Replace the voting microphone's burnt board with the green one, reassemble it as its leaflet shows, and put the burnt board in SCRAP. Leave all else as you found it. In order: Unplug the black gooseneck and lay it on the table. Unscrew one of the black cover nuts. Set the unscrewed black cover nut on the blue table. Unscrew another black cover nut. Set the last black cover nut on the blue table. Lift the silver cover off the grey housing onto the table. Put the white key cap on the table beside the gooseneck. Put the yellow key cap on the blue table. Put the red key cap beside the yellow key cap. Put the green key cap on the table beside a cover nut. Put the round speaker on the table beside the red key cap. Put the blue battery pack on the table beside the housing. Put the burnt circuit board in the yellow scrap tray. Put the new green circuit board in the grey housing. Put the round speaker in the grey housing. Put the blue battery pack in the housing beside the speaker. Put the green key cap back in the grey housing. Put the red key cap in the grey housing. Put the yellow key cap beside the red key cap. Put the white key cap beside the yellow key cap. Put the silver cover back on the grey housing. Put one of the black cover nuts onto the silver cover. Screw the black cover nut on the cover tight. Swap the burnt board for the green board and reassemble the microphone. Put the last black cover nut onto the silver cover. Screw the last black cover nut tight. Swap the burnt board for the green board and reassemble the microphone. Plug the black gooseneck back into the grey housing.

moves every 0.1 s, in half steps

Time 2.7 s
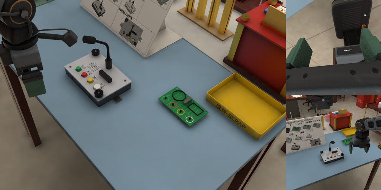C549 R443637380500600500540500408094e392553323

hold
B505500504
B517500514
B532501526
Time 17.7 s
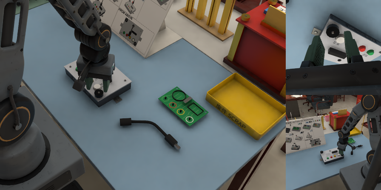C549 R476678413500600500401500516040e450556375

R501514498
R501528498
R501532498
R501528498
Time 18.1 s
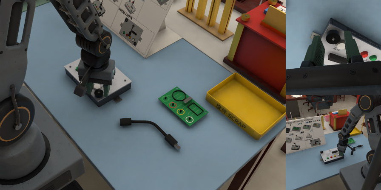C549 R476682413500600500401500516040e453558379

R501518498500498500500
hold
R500500500500500500500
R500498500500500500460
R500500500
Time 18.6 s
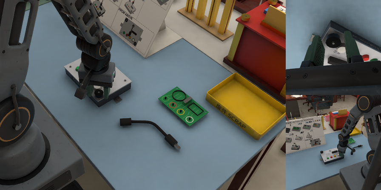C549 R476685412500600500401500515040e454559381

hold
hold
hold
hold
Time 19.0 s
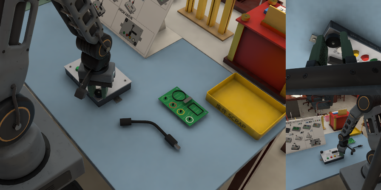C549 R476685412500600500401500515027e454560381

R500500500500494500500
R500500500500454500500
R500500500500412500500
R500500500500394500500
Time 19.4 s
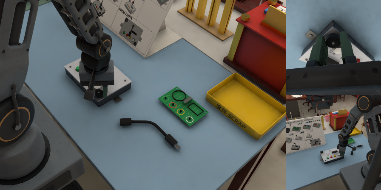C549 R476685412500600500402500481027e454560381

R501500498500390500500
R503500499500390500500
R503500499501392498500
R502500501501392498500
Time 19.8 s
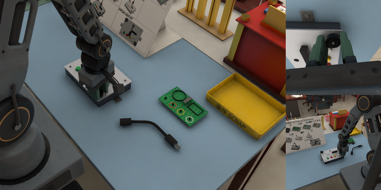C549 R475685412499600500448500415027e454560381

R502500501501390498500
R502500501501390498500
R504500501501392498500
R504500501501392498500
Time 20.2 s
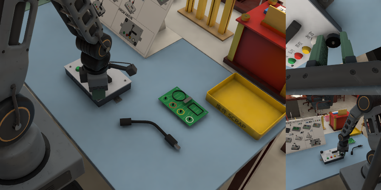C549 R475685412500600500528500404027e454559381

R504500501500390500500
R503500503500392500500
R503500503501392498500
R503500503501390498500
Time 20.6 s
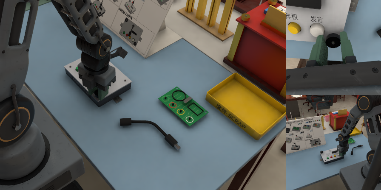C549 R475685412500600499590500456027e454560381

R501500503501390498500
R501500503501390498500
R501500503501392498500
R501500503500392500500
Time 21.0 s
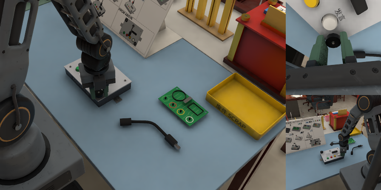C549 R476685412500600499593500537027e454559381

R501500503502392501500
R501500503502390501500
R499500502501390498500
R499500502501390498500
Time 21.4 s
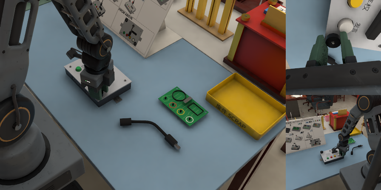C549 R476685412500600500535500594027e454559381

R499500502500392500500
R499500502500392500500
R499500502500398500500
R499500502500438500500
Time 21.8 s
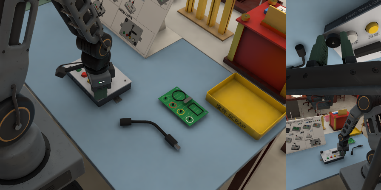C549 R476685412500600500456500590027e454559381

R500500500500478500500
hold
hold
R500500500500502500514
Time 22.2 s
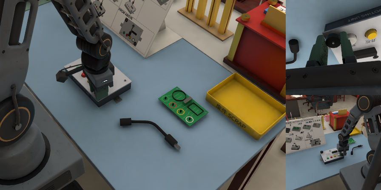C549 R476685412500600500448500585027e454559381

R500500500500502500509
hold
hold
hold
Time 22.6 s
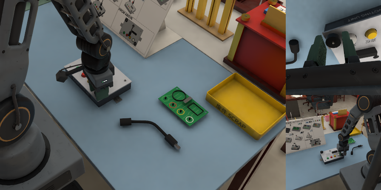C549 R476685412500600500448500586036e454559381

hold
R500500500500506500500
R500500500500546500500
R500500500502588501500
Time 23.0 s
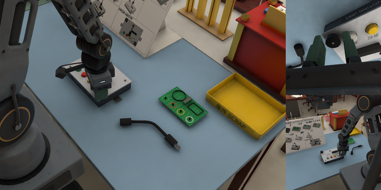C549 R476685412500600500470500596036e454559381

R500500500502606501500
R500500500500608500500
R500500500500608500500
R500500500499608502500
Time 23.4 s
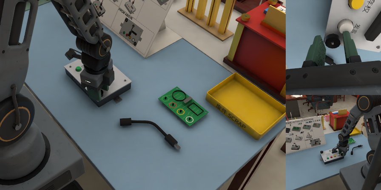C549 R476685412500600500550500587036e454559381

R500500500499608502500
R500500500500610500500
R500500500500610500500
R500500500500608500500
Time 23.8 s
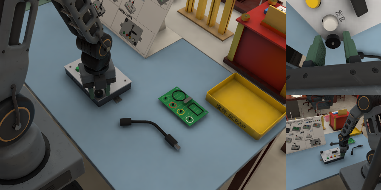C549 R476685412500600500598500521036e454559381

R500500500500608500500
R500500500500608500500
R500500500500608500500
R500500500500608500500
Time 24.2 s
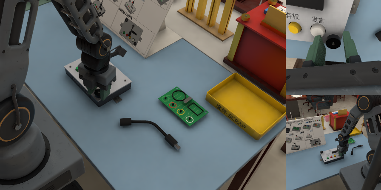C549 R476685412500600500582500442036e454560381

R500500500502610501500
R500500500502610501500
R500500500499608502500
R500500500499608502500
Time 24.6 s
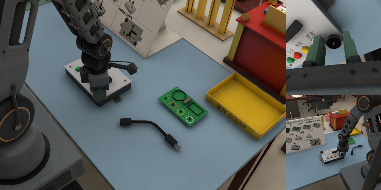C549 R476685412500600500512500401036e454560381

R500500500500610500500
R500500500500610500500
R500500500500608500500
R500500500500608500500
